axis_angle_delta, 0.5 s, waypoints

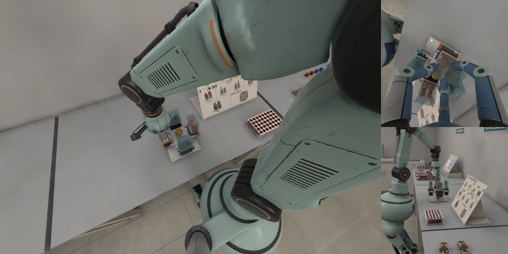R 297 186 208, 3 0 -100, 100 1 3, 33, tips 0 -22 144, 23 12 145, -22 12 145. Base. Camera 32 182 665, 45 -21 -87, -42 -91 0

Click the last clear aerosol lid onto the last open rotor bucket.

position: 0.0 -0.1 -1.0; rotation: 0.00 0.00 -1.00 0.5; gripper: 1.8; thumb: 0.0 2.3 -1.2; index: -3.6 -1.7 -2.4; middle: 3.7 -1.6 -2.5
base: 0.0 0.0 0.0
